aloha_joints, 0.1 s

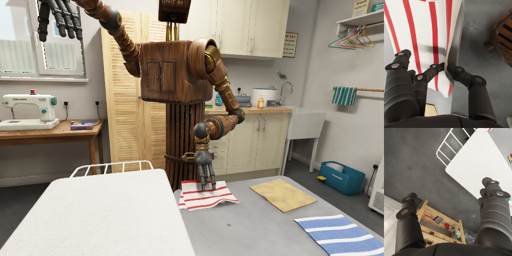R joints 111 -21 3 8 -113 -67, 676 14 1334, 0 0 -100, 0 100 0, 126, tips 0 -75 145, 23 74 147, 0 74 147, -23 74 147. L joints -32 22 124 7 -83 55, 299 344 766, 17 16 -97, -71 -66 -23, 0, tips 0 7 141, 23 -78 145, 0 -8 146, -23 -78 145. Torso joints 806. Camera 1038 668 1220, -86 -45 -24, -47 88 3
[-0.553, 0.376, 2.171, 0.126, -1.444, 0.964, 0.00, 0.000, 0.007, 0.141, 0.023, -0.078, 0.145, 0.000, -0.008, 0.146, -0.023, -0.078, 0.145, 1.932, -0.366, 0.057, 0.137, -1.964, -1.173, 1.00, 0.000, -0.075, 0.145, 0.023, 0.074, 0.147, 0.000, 0.074, 0.147, -0.023, 0.074, 0.147, 0.806]

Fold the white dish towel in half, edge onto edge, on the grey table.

[-0.571, 0.353, 2.183, 0.103, -1.438, 0.957, 0.00, 0.000, -0.017, 0.126, 0.023, -0.078, 0.145, 0.000, 0.033, 0.114, -0.023, -0.078, 0.145, 1.926, -0.366, 0.069, 0.135, -1.970, -1.172, 1.00, 0.000, -0.075, 0.145, 0.023, 0.074, 0.147, 0.000, 0.074, 0.147, -0.023, 0.074, 0.147, 0.806]
